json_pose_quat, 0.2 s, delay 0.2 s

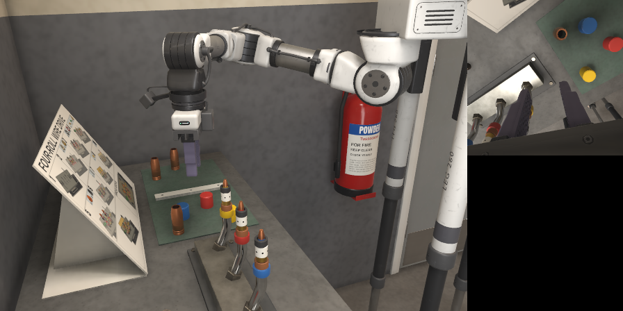R 656 183 191, 0 0 -100, 0 -100 0, 38. Base. Camera 534 868 494, 5 -92 -38, -100 -5 -3
{"arm": {"position": [0.656, 0.183, 0.191], "rotation": [0.001, -1.000, 0.001, 0.000], "gripper": 0.038}, "base": [0.000, 0.000, 0.000]}

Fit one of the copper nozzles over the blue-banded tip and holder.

{"arm": {"position": [0.701, 0.147, 0.123], "rotation": [0.000, -1.000, 0.001, -0.001]}}
